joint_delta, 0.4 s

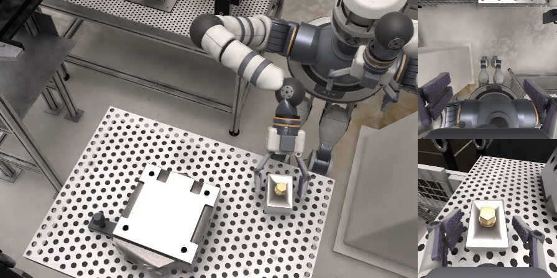R joints 154 33 75 108 -105 -61 69, 546 -62 1021, 78 21 -59, 26 -97 0, 90. L joints 170 13 90 73 -36 -115 73, 295 40 1126, -6 0 -100, 0 -100 0, 120. Torso joints 363. Camera 980 -95 1956, -47 -16 -87, -35 94 2

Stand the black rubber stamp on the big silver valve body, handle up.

R526496587416582425396500
